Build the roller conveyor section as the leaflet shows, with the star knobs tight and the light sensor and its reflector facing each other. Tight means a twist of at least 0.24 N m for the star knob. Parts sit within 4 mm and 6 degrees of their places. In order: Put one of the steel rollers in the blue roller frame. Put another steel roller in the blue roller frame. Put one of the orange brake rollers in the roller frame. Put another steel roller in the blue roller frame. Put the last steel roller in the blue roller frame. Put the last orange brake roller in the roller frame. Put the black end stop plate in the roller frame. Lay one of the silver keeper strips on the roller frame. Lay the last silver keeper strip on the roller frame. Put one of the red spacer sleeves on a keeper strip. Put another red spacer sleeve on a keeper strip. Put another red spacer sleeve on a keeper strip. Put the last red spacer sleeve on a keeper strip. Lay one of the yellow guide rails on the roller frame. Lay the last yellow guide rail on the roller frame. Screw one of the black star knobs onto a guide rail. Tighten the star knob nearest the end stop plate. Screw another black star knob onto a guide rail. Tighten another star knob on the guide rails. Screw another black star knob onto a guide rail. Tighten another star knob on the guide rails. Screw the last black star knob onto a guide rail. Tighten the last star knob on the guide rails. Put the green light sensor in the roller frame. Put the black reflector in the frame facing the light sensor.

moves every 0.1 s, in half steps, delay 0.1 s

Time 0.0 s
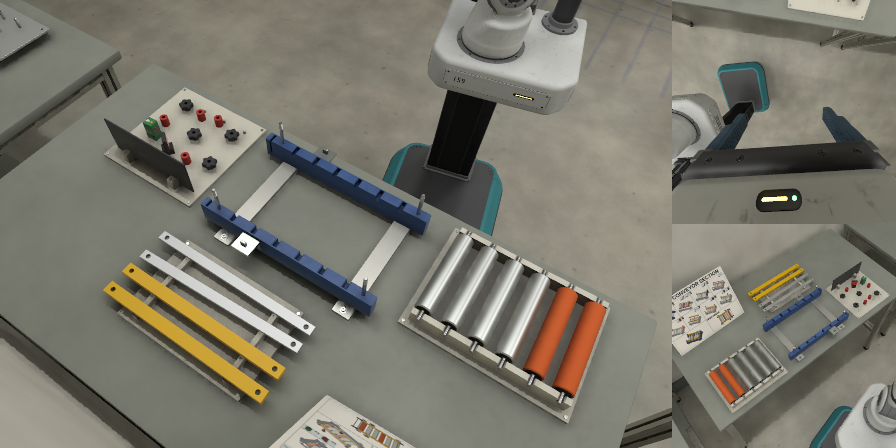C557 R490636514500600500407500536110e579550509

hold
B500500494
B500500480
B500500459
R499500502 B500500439
B500500426
R501500503 B500500421
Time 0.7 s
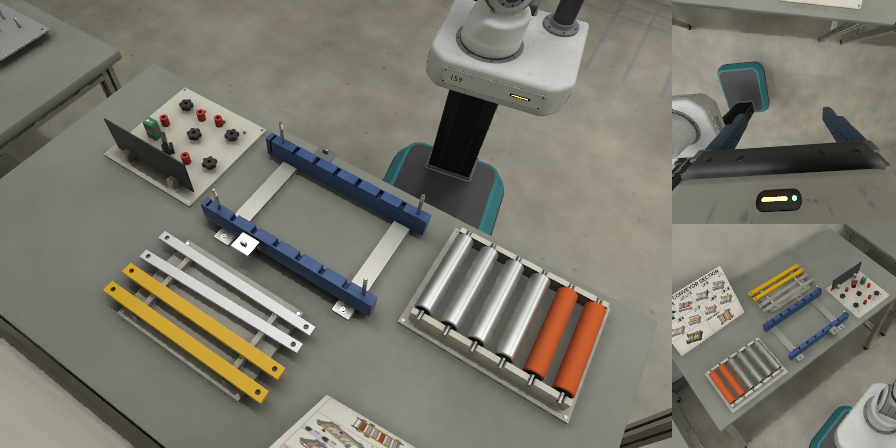C557 R489636521500600500409500542110e578550510

B501500425
B502500438
B502502460
B506502476
R499500497 B514501485
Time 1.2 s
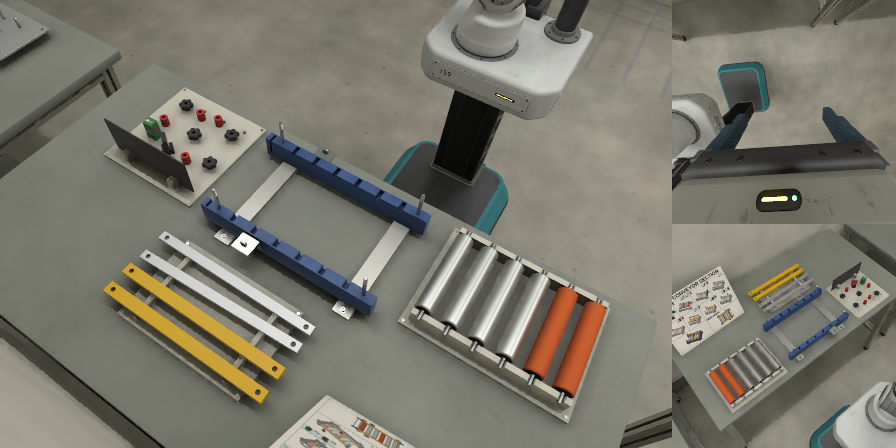C557 R490636540500600500417500555110e576550515

B523502489
B532502491
B540501491
B546501491
R499500497 B550501492
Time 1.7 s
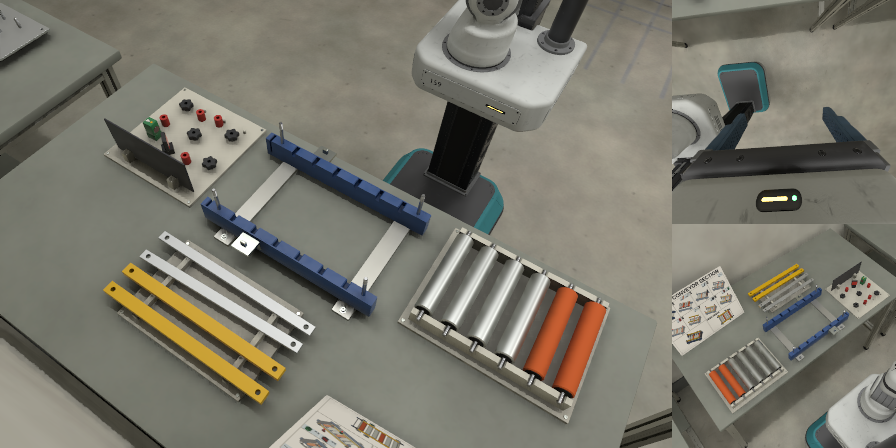C557 R481636527500600500417500556110e565550499

B552500492
B552500492
B550500492
B545500492
B539499492
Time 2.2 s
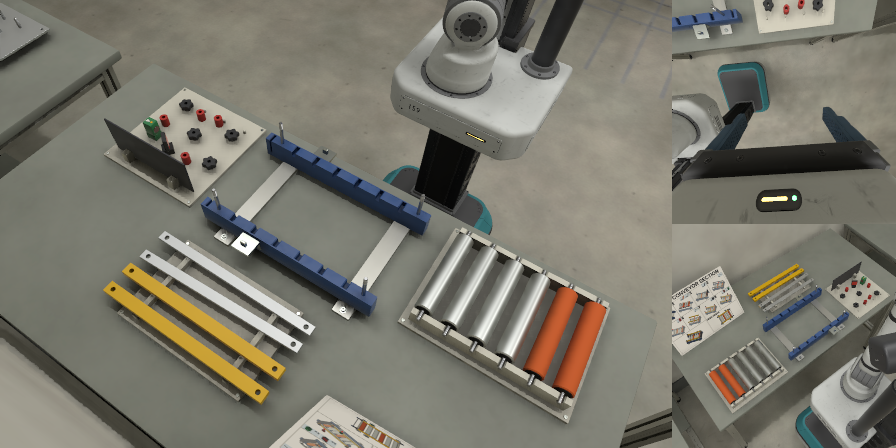C557 R466636505500600500417500556110e551550477

B532499492
B523499492
B513499492
hold
hold
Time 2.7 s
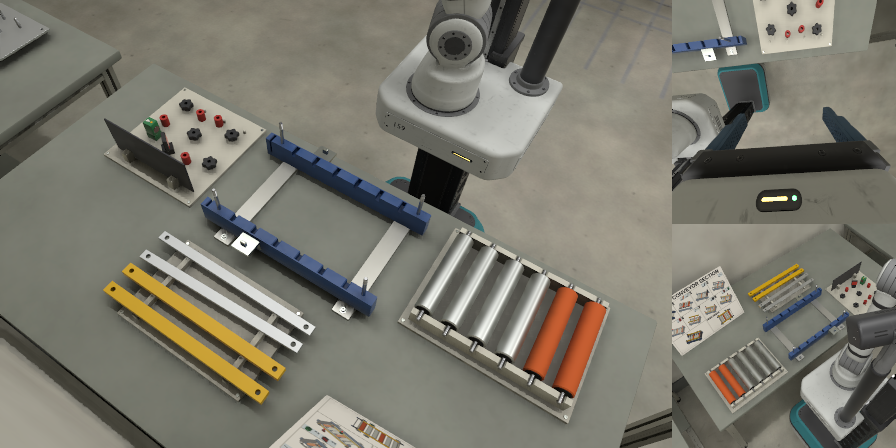C557 R459636494500600500417500556110e545550469

hold
hold
hold
hold
B500500500
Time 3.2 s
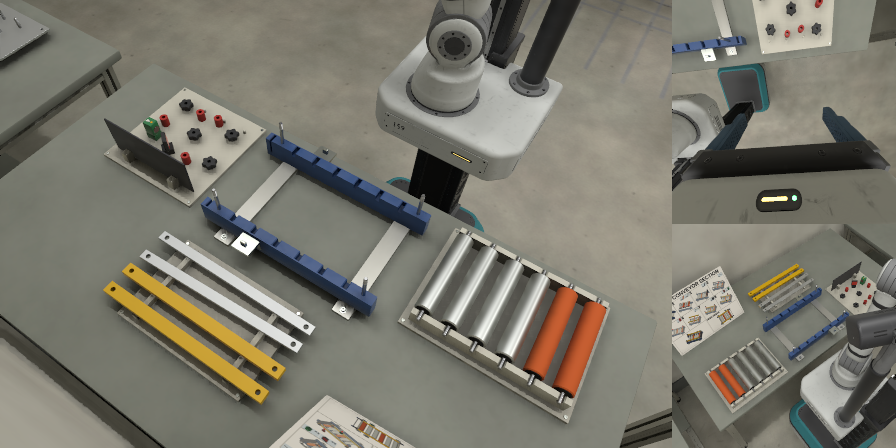C557 R459636495500600500418500557110e545550469

R500506500e500508500
R500520500e500520500
R500534500e500534500
R500544500e500542500
R500554500e497544501
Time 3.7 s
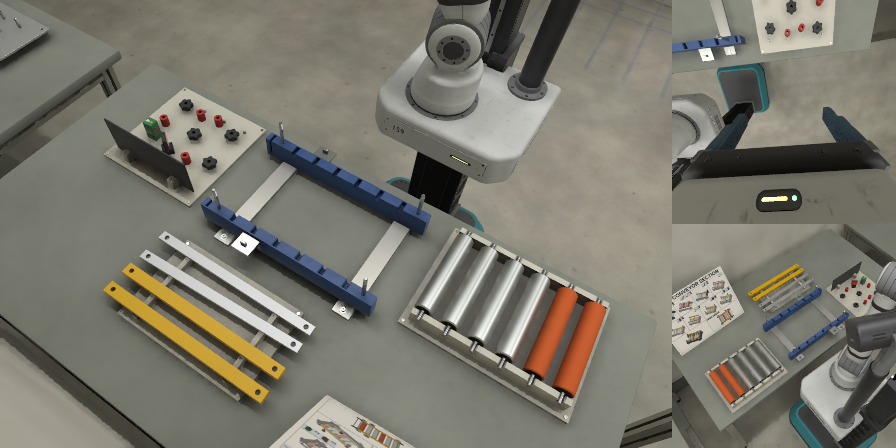C557 R459642495500600500418500557110e545557469

R500552500e497542501
R500542500e500542500
R500540500e500542500
R500542500e500542500
R500542500e500542500
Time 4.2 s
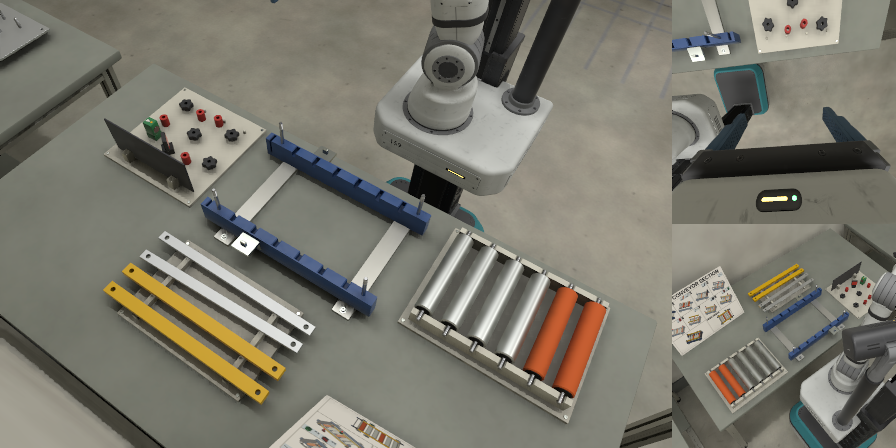C557 R459655495500600500418500557110e544568469

R500540500e500542500
R501540498e500542500
R500540500e500542500
R500540500e500542500
R500538500e500542500
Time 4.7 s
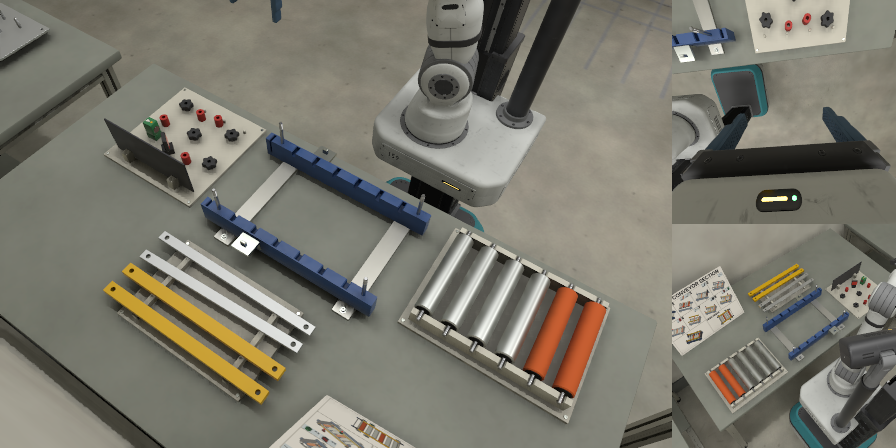C557 R459666495500600500418500557110e544579469

R500532500e503542499
R500520500e504530499
hold
R500500500
hold
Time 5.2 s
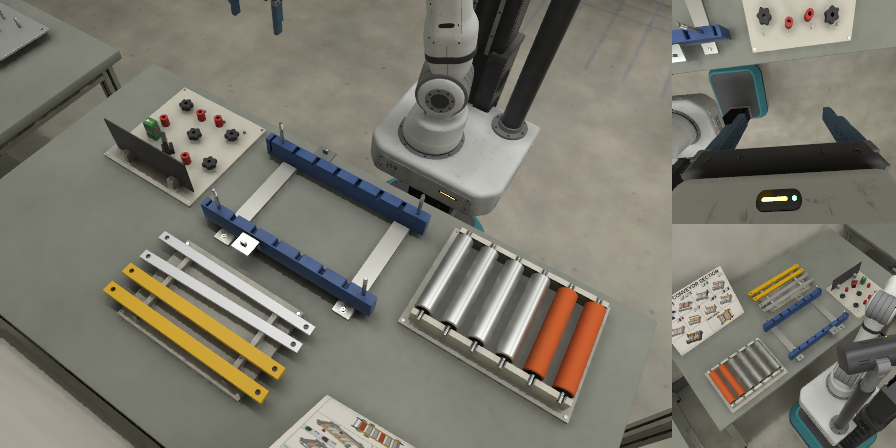C557 R459671495500600500418500557110e545585469

hold
R505522491500500500460
R514544475500500500460
R533554445500500500460
R550552420500500500460
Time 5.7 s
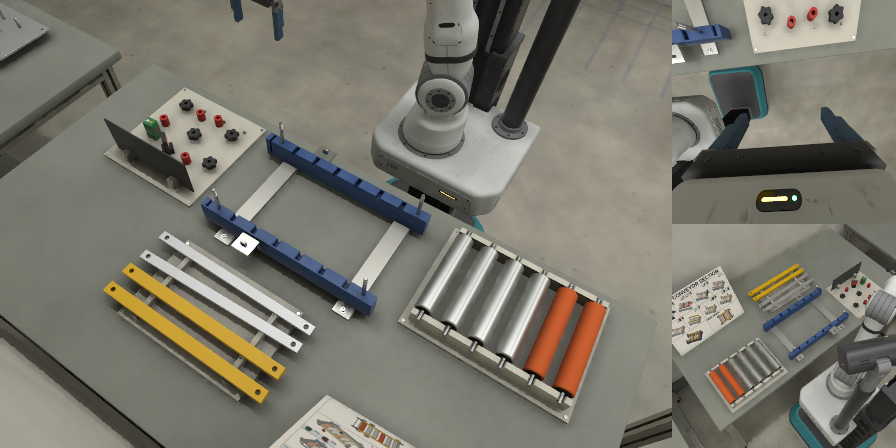C557 R461676493500600500418500557100e545585468

R562550402500500500460
R565548397500498500463
R566530395
R569510394
R570500395
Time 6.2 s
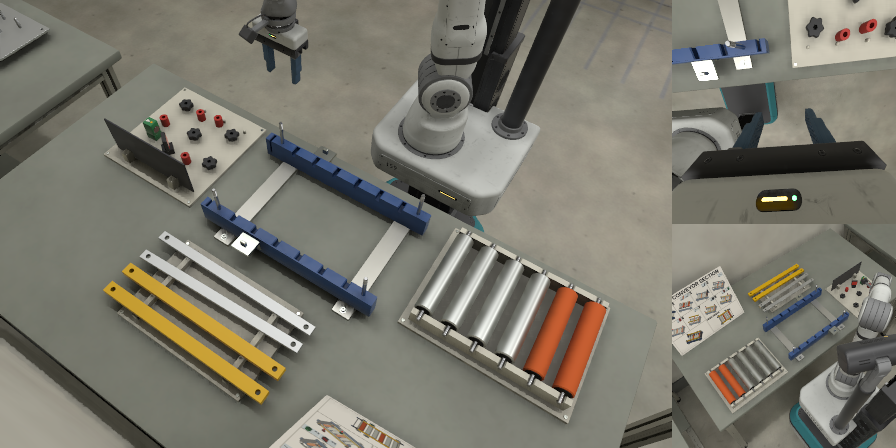C557 R478688465500600501417499556051e562583463

R570498397
R570498397
R570500397
R572500397
R572498397
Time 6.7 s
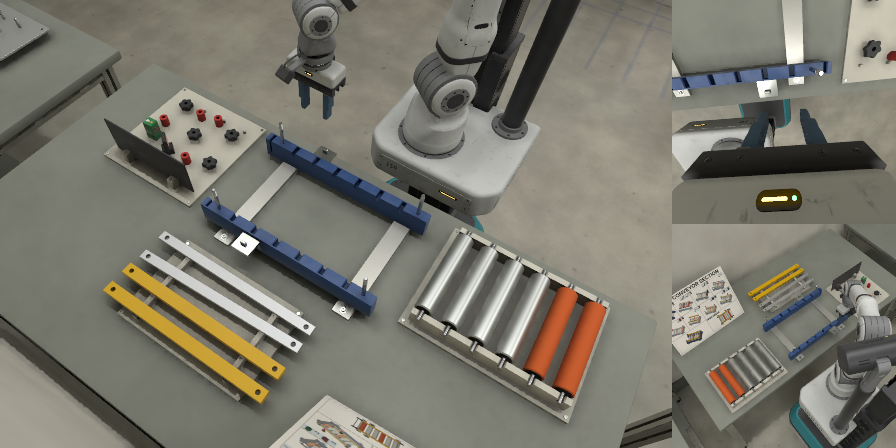C557 R497688438500600501417499556045e574584467

R574496398
R576496399
R576496399496498499500
R576494399
R576494399
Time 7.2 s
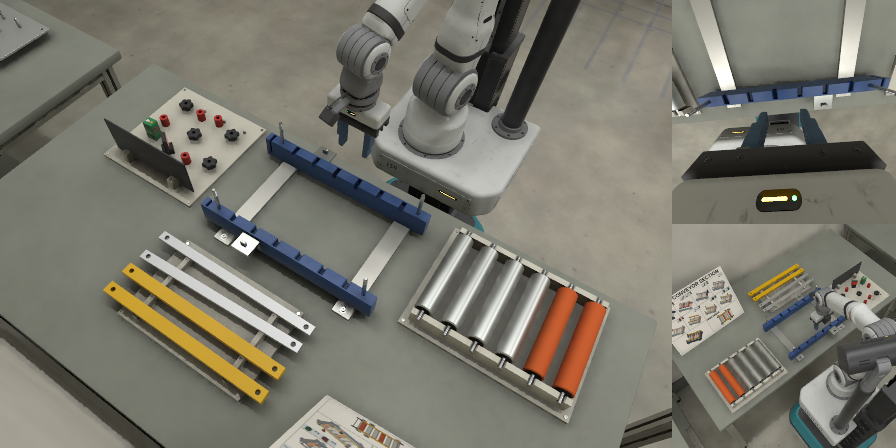C557 R515687414499600501417499556045e574584472

R576498399
R577516399
R579534400
R579544400
R579544402
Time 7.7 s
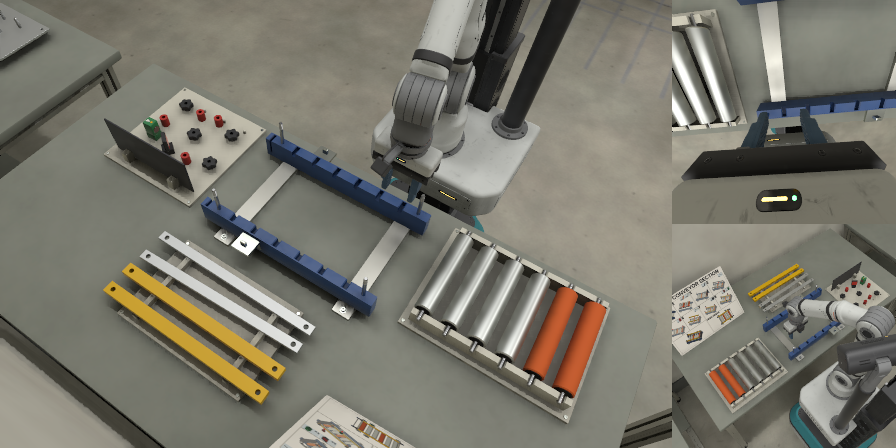C557 R539692386499600501417499555045e563583458

R577544407
R571544414499498497500
R557546428
R543542447
R525526468
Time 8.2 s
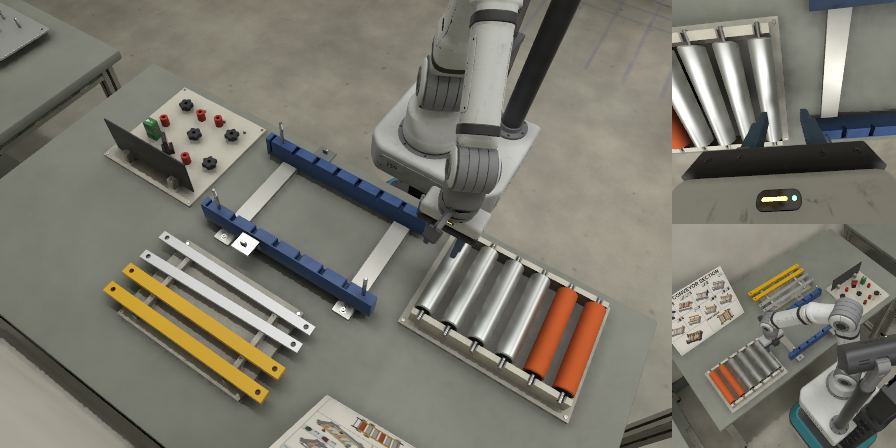C557 R557704365500600501416499555045e563587436

R512508483
hold
hold
hold
R500500500
hold
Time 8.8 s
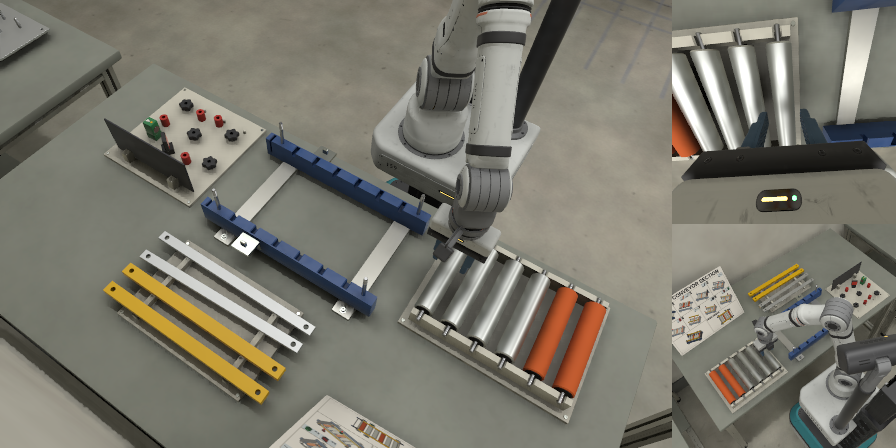C557 R559706362500600500416500555045e563587434

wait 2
R500518500
R499538497
R499550497
R500550500
R500540500
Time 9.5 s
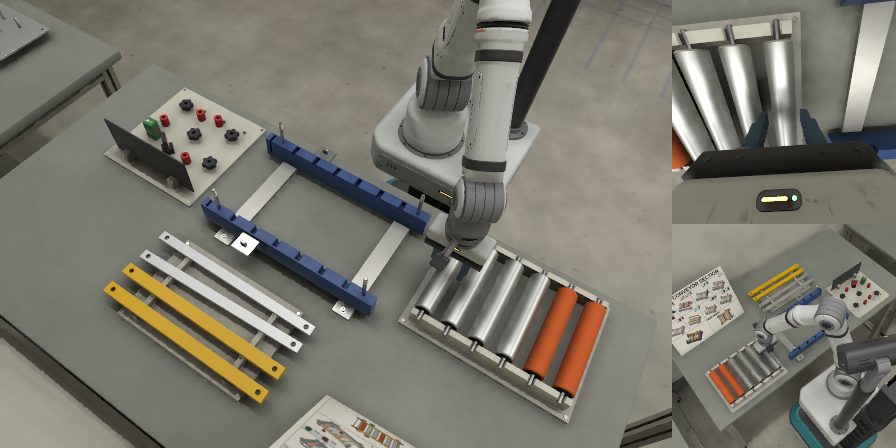C557 R559715362500600500416500555045e563590427

R500528500
hold
hold
R500500500
hold
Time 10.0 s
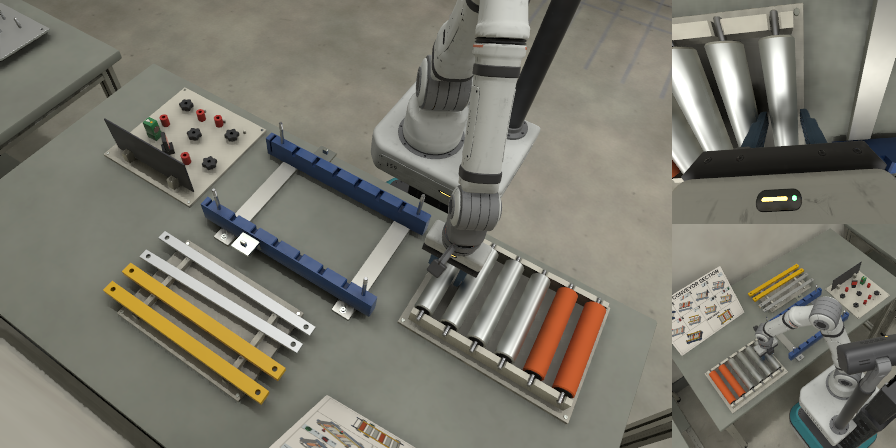C557 R559719362500600500416500555045e562591424

R500500500500500500482
hold
hold
hold
hold
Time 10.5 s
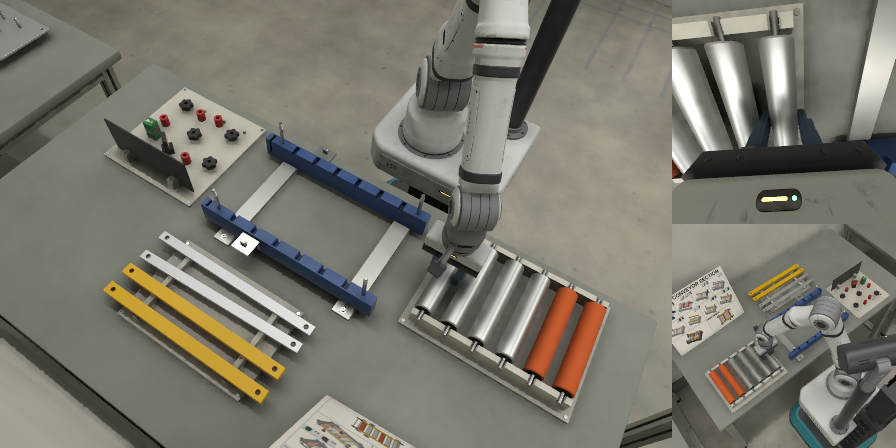C557 R559719362500600500416500555037e562591424

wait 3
R500476500
R500452500
R499428502
R499416502
R490410505
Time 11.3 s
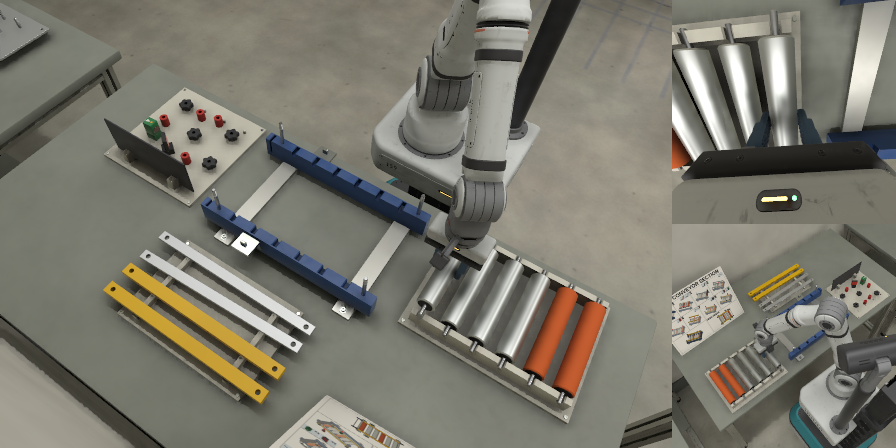C557 R559711362500600500416500555037e563588431

R473412510
R439414524
R408418537
R390440546
R390470546
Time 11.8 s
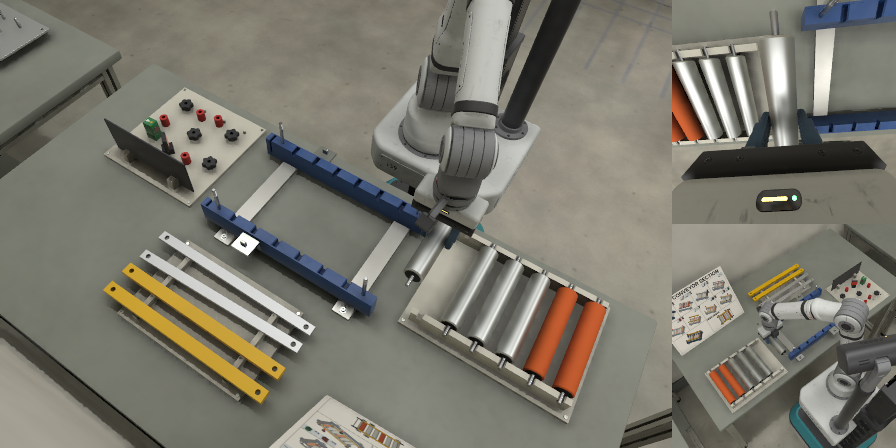C557 R547688366501600500416501555037e562584447

R408508537
R429542529
R456580517501500503500
R479604508
R493594502
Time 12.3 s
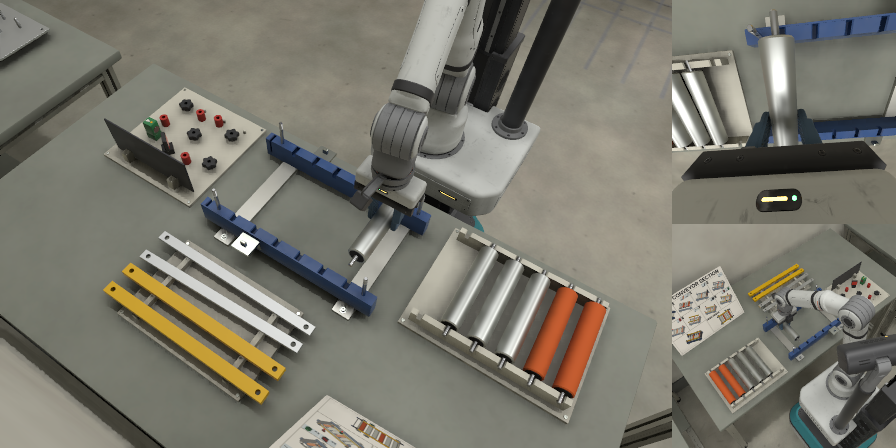C557 R525696375500600500416500555037e556585444

R499568502
R501538503
R500518500
R500506500
hold
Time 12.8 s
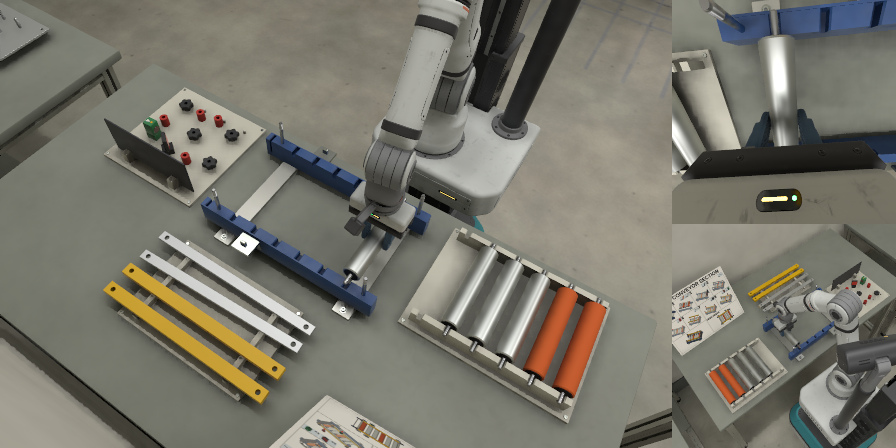C557 R524709375500600500416500555037e553587438

hold
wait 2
R500500500
R500506500
R502510501
R502510501
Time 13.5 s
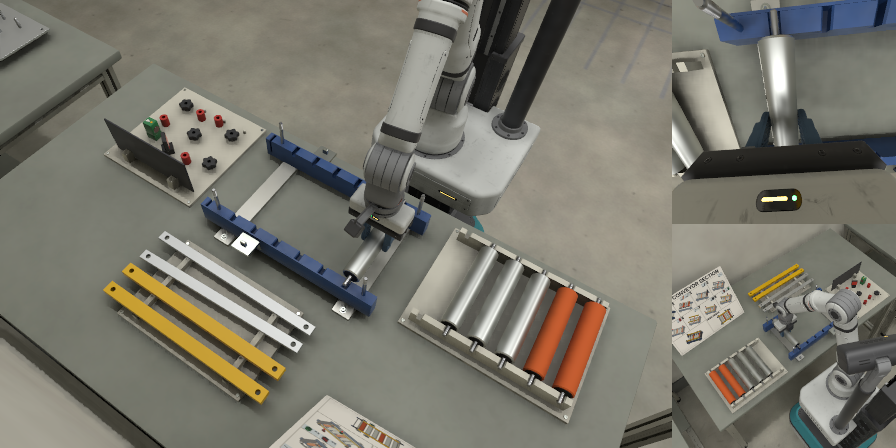C557 R525711375500600500416500555037e553587437

R500508500
R500508500
R500510500
R500510500
R500510500
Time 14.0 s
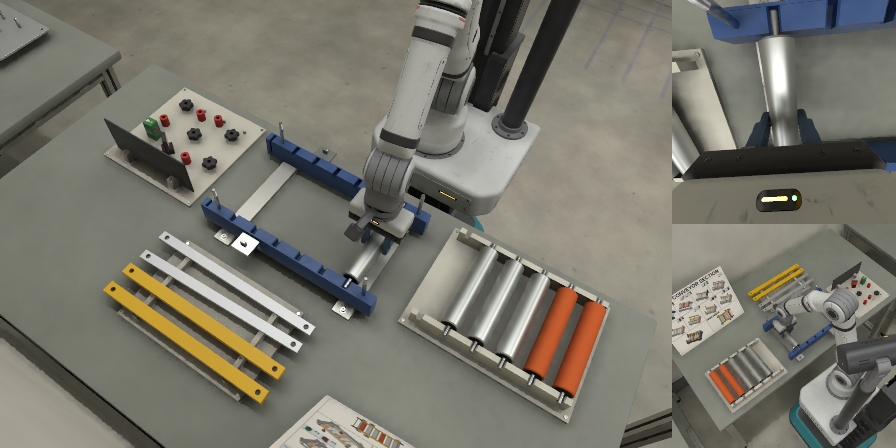C557 R525714375500600500416500555037e552588435

R500508500
R500506500
hold
hold
R500498500
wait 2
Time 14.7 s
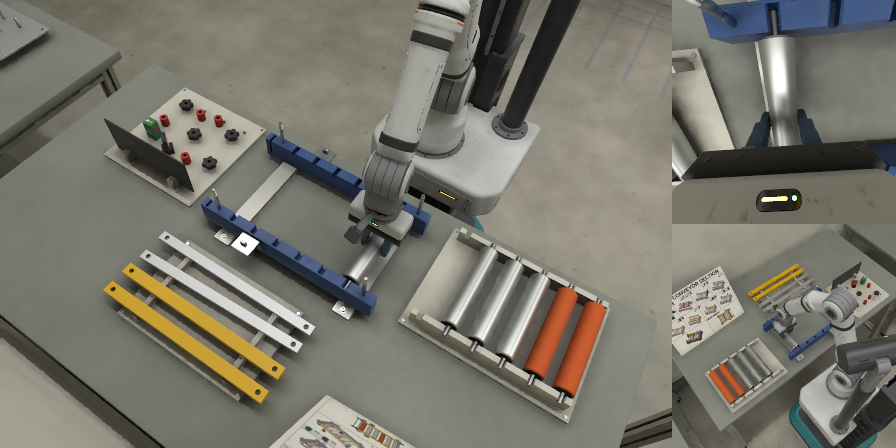C557 R525715375500600500416500555037e551588434

hold
R500500500500500500510
R500500500500500500508
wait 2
R500498500
R500480500
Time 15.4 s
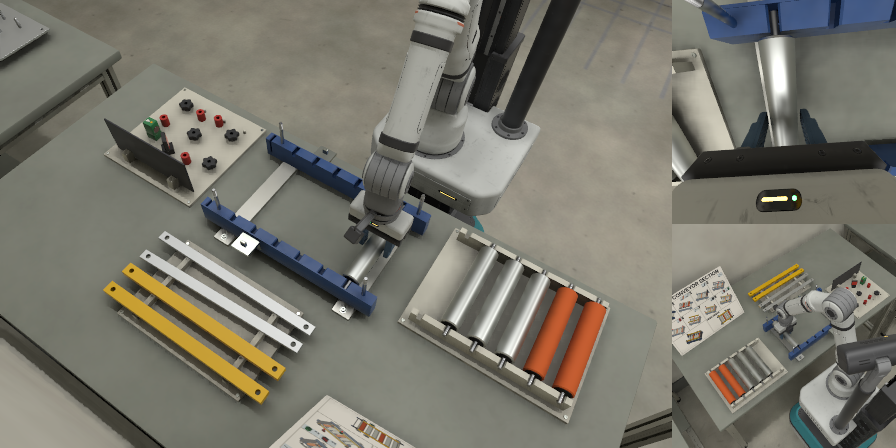C557 R525715375500600500416500555045e551588434

R502458501
R509432499
R519418494
R545432479
R570462466
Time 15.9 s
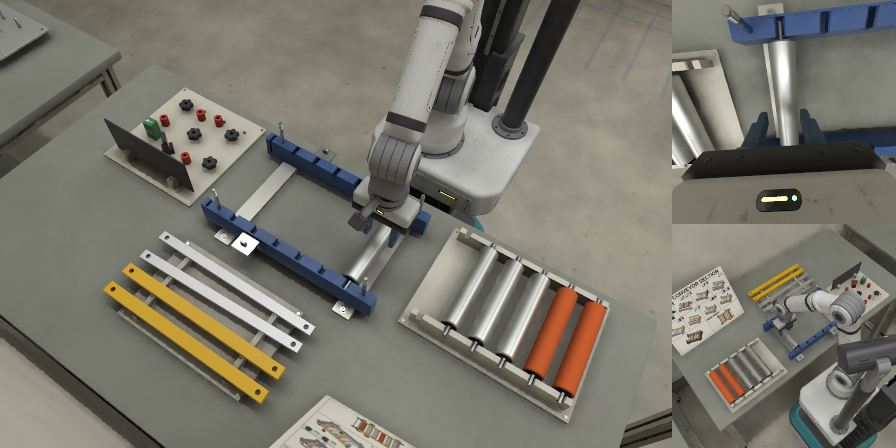C557 R526702375500600500416500555045e556586442

R588494457
R592516457
R595528455
R595530453
R592530457
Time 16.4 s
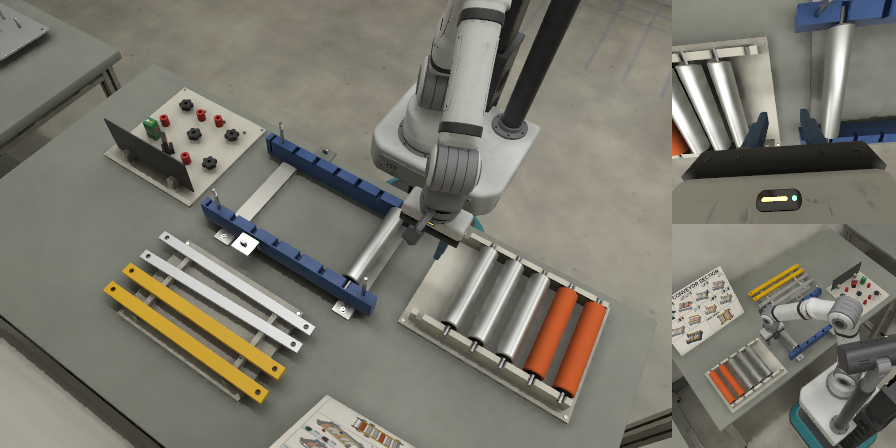C557 R548700365499600500416499555045e561586439

R585528460
R570518466
R552508475
R532502485
R515500494
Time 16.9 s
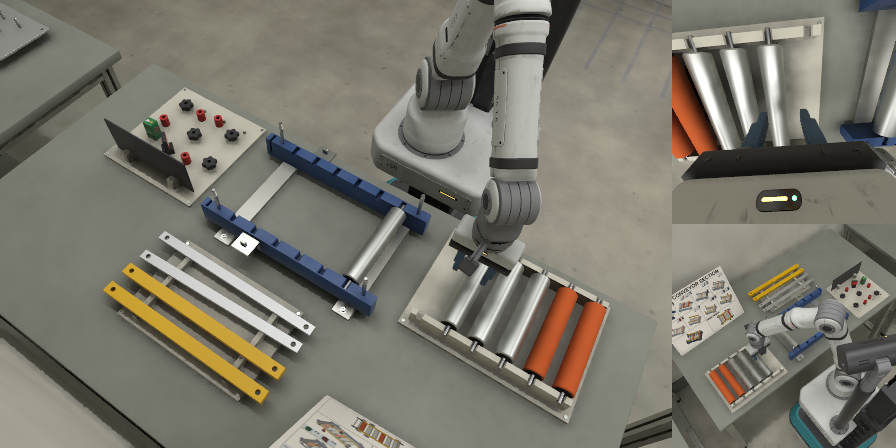C557 R570706355499600500416499555045e566589428

R505500497
hold
hold
hold
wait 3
R500518500
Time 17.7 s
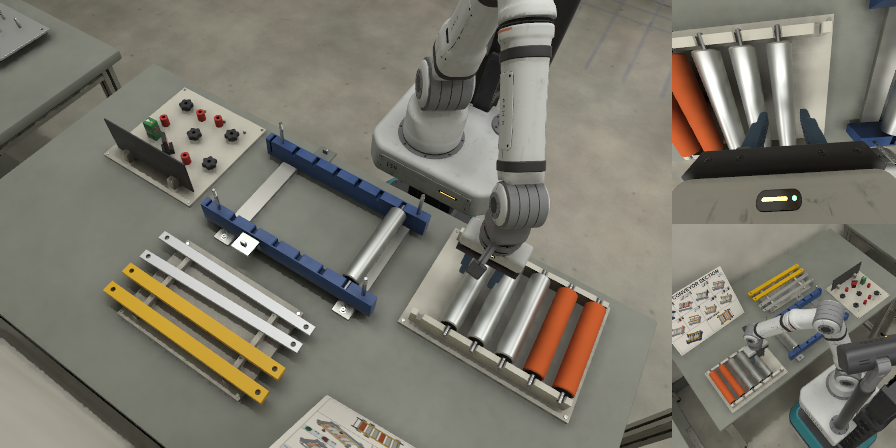C557 R571706354500600500416500555045e567589428

R498538499
R498552499
R500552500
R500542500
R500528500
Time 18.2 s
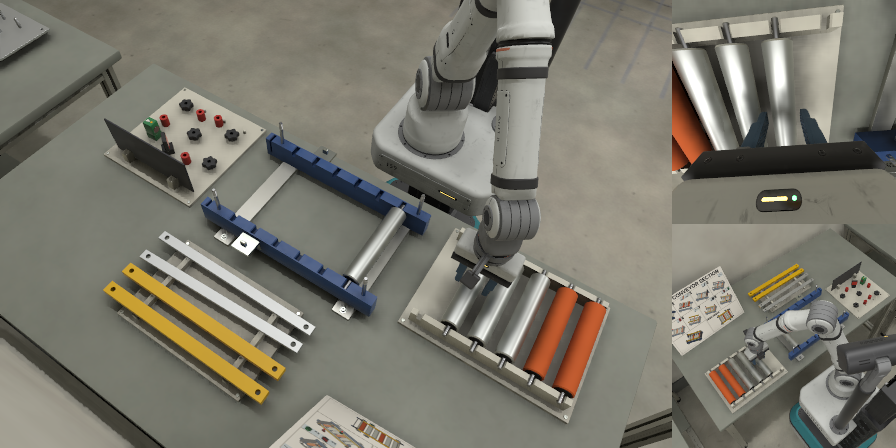C557 R570715354500600500416500555045e567592422

R499514502
hold
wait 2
R500500500500500500482
hold
hold
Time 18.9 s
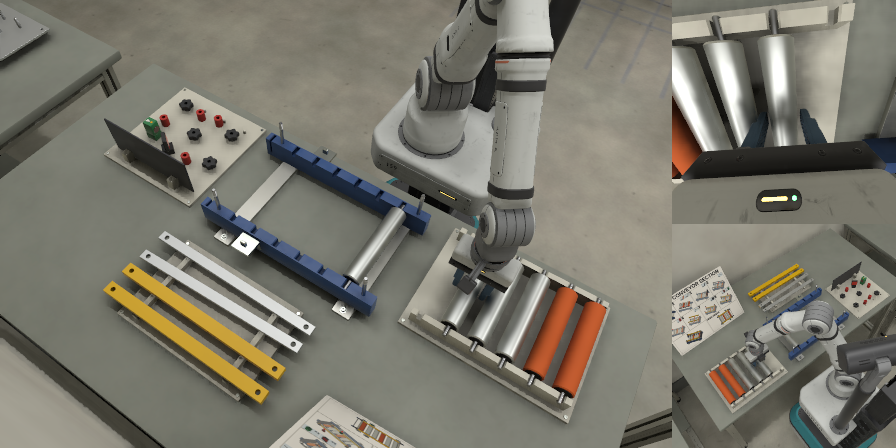C557 R570719355500600500416500555045e567593419

hold
hold
hold
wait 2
R500476500
R500450500
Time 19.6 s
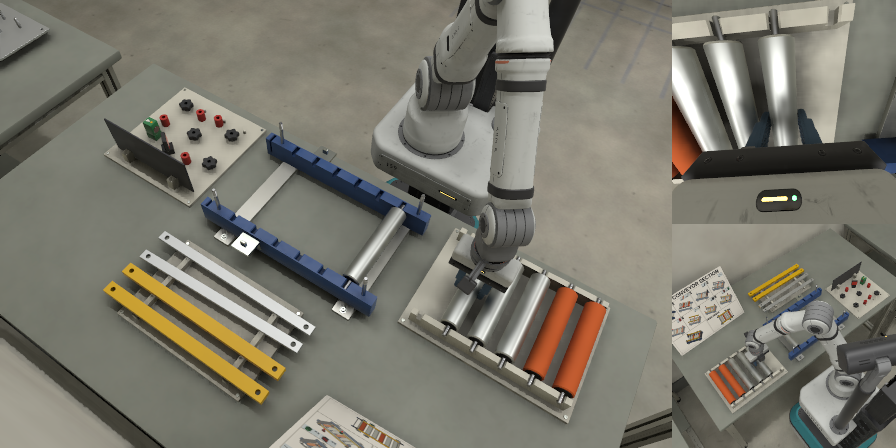C557 R570719355500600500416500555037e567593419

R492428506
R479420512
R452418524
R427422537
R411424546
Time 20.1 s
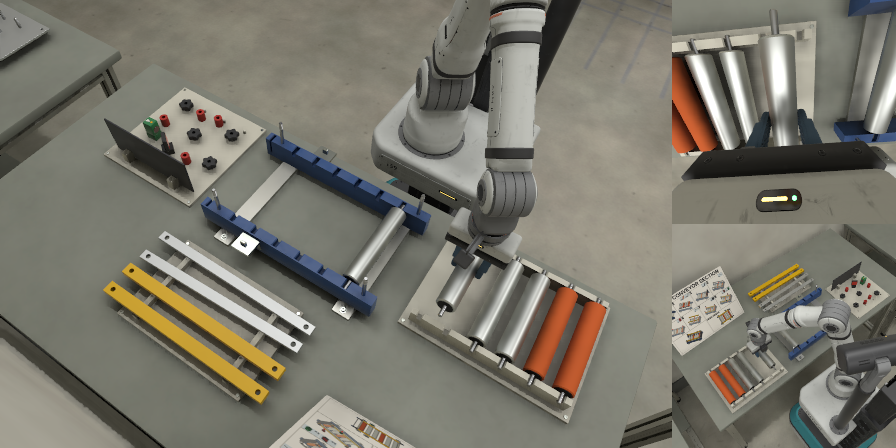C557 R561698359500600500416500555037e564587436

R403426550499502502500
R403436552
R403452552
R402482550
R402512550
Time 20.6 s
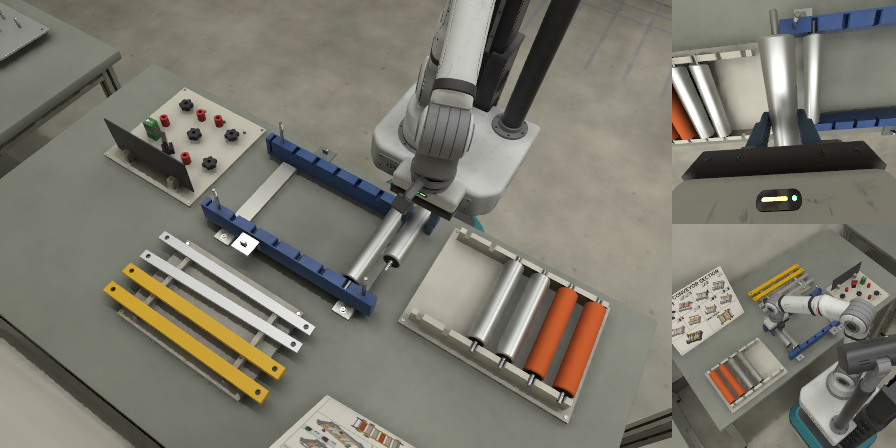C557 R538684371500600499417500555037e561584451

R407542547
R414560543
R431566536
R449566527
R470566515
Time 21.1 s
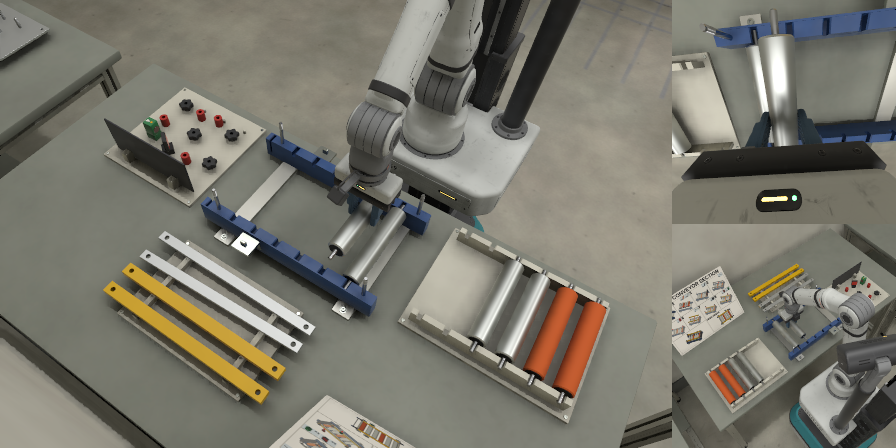C557 R515699382500600499417500555037e555585447

R485564508
R493546502
R499524502
R500506500
hold
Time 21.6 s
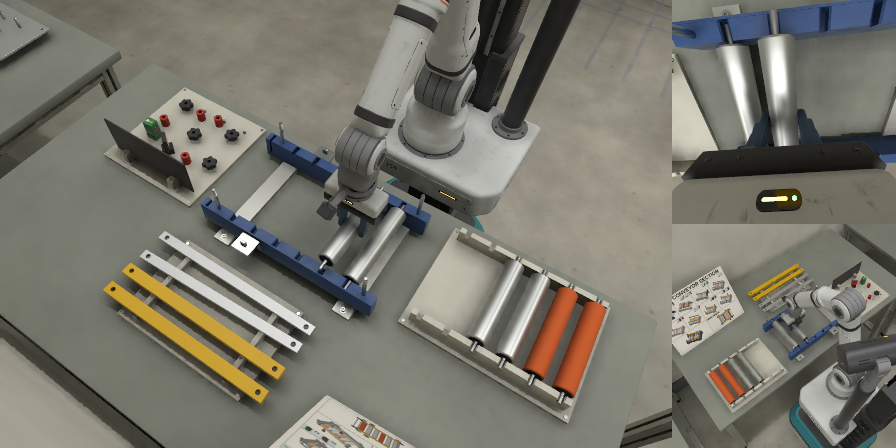C557 R513709383499600500417500555037e550586441

hold
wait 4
R502500501
R502506501501498498500
R502510501
R500510500
